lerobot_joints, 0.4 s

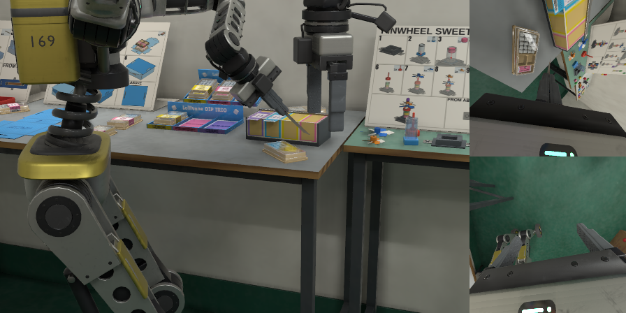R joints -15 117 9 106 114 -76 19, 378 -410 223, 0 0 -100, 0 -100 0, 110. L joints 93 25 -114 127 -139 94 36, 420 103 117, 66 18 -73, 70 22 68, 0. Torso joints 409. Base. Camera 127 -1309 435, 12 95 -29, 99 -13 -2
{"right_j1.pos": -15.4, "right_j2.pos": 117.5, "right_j3.pos": 9.3, "right_j4.pos": 105.9, "right_j5.pos": 114.0, "right_j6.pos": -76.1, "right_j7.pos": 19.0, "right_grip.pos": 100, "left_j1.pos": 93.0, "left_j2.pos": 25.1, "left_j3.pos": -113.9, "left_j4.pos": 127.3, "left_j5.pos": -138.8, "left_j6.pos": 94.0, "left_j7.pos": 35.7, "left_grip.pos": 0, "t1.pos": 409.3, "forward.pos": 0.0, "left.pos": 0.0, "turn_left.pos": 0.0}

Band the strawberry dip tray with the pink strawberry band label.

{"right_j1.pos": -15.5, "right_j2.pos": 117.5, "right_j3.pos": 9.4, "right_j4.pos": 105.9, "right_j5.pos": 114.0, "right_j6.pos": -76.0, "right_j7.pos": 19.0, "right_grip.pos": 100, "left_j1.pos": 91.1, "left_j2.pos": 24.5, "left_j3.pos": -115.3, "left_j4.pos": 126.3, "left_j5.pos": -141.1, "left_j6.pos": 93.6, "left_j7.pos": 36.8, "left_grip.pos": 0, "t1.pos": 409.3, "forward.pos": 0.0, "left.pos": 0.0, "turn_left.pos": 0.0}
